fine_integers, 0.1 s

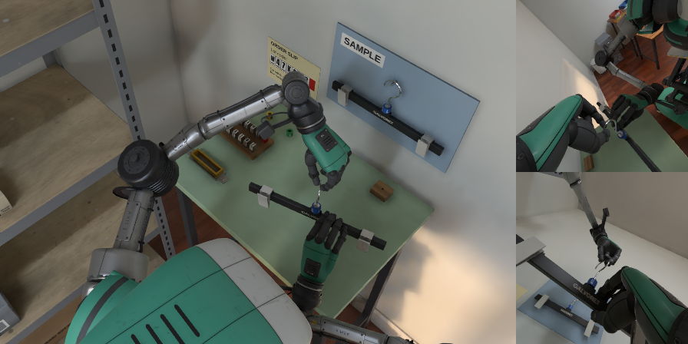R 502 -18 170, 100 4 3, -3 6 100, 18, tips 14 21 124, 20 55 127, 4 55 126, -13 54 122, -28 49 109. L 507 14 281, 1 2 -100, 27 96 2, 0, tips 16 -38 123, 16 -56 124, 6 -44 66, -10 -40 59, -21 -40 53. Base. Camera -115 -176 1144, 54 29 -79, 48 -88 0
50220,-1759,16956,11242,12417,12016,1824,1443,2139,12430,2022,5475,12652,394,5451,12575,-1261,5358,12208,-2790,4893,10930,50665,1373,28094,4319,31037,341,0,1606,-3786,12256,1629,-5554,12402,626,-4401,6610,-951,-4047,5861,-2115,-4019,5324,0,0,0

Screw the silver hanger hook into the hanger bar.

50304,-1850,16978,11256,12420,12023,352,1474,5032,11533,1957,3741,11939,433,4870,12299,-1216,5058,12083,-2735,4803,10894,50730,1275,28150,8116,30443,271,0,1541,-3846,12244,1629,-5454,12402,620,-4388,6572,-960,-4063,5799,-2075,-4006,5325,-21,4,0
